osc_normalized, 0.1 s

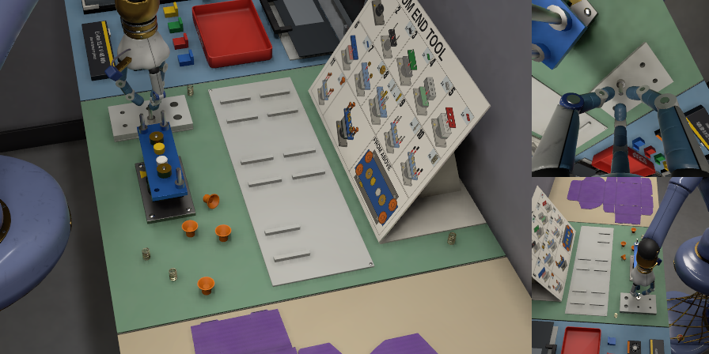R 416 228 73, 0 0 -100, -24 97 0, 20, tips 0 -18 147, 15 9 147, -15 9 147. Base. Camera 231 -1067 1092, 22 69 -69, 95 -30 0

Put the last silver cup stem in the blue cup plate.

[0.000, 0.000, -0.046, 0.000, 0.000, 0.000, 0.73, 0.000, 0.000, 0.000, 0.000, 0.000, 0.000, 0.000, 0.000, 0.000, 0.000, 0.000, 0.000]
